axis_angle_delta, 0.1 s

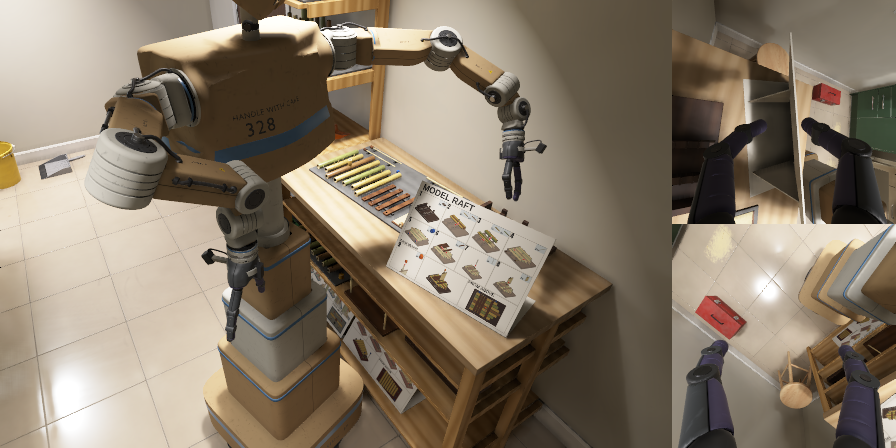R 278 -283 277, 0 -7 -100, -44 90 -6, 126, tips 0 -74 146, 0 74 147. L 509 475 308, 40 -46 -79, -5 -87 49, 40, tips 0 29 146, 0 -28 147. Base. Camera 867 -651 1010, -54 59 -60, 74 68 1

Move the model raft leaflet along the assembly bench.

right position: 0.0 0.0 0.0; rotation: 0.99 0.17 0.01 0.1; thumb: 0.0 0.0 0.0; index: 0.0 0.0 0.0
left position: -2.3 -0.9 0.1; rotation: -0.22 0.32 0.92 0.9; gripper: 4.0; thumb: 0.0 0.0 0.0; index: 0.0 0.0 -0.1
base: 0.0 0.0 0.0
